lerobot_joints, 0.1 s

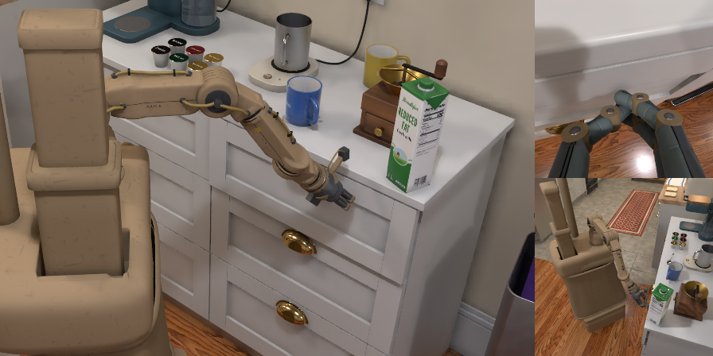R joints 89 77 68 -66 -23 139, 140 -518 731, 33 -62 -71, -83 -54 9, 0, tips 0 0 120, 10 -2 121, -10 -1 121. Torso joints 385. Camera -1171 -133 1738, 81 -13 -58, -12 -99 5
{"j1.pos": 89.1, "j2.pos": 77.1, "j3.pos": 67.6, "j4.pos": -66.2, "j5.pos": -22.8, "j6.pos": 139.5, "grip.pos": 0, "thumb_x.pos": 0.0, "thumb_y.pos": 0.4, "thumb_z.pos": 119.5, "index_x.pos": 9.7, "index_y.pos": -1.6, "index_z.pos": 121.2, "middle_x.pos": -9.7, "middle_y.pos": -1.4, "middle_z.pos": 121.1, "t1.pos": 385.0}

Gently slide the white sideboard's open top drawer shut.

{"j1.pos": 88.1, "j2.pos": 78.9, "j3.pos": 63.7, "j4.pos": -69.3, "j5.pos": -21.7, "j6.pos": 143.3, "grip.pos": 0, "thumb_x.pos": 0.0, "thumb_y.pos": 11.5, "thumb_z.pos": 112.5, "index_x.pos": 9.7, "index_y.pos": -11.3, "index_z.pos": 116.1, "middle_x.pos": -9.7, "middle_y.pos": -10.2, "middle_z.pos": 116.4, "t1.pos": 385.0}
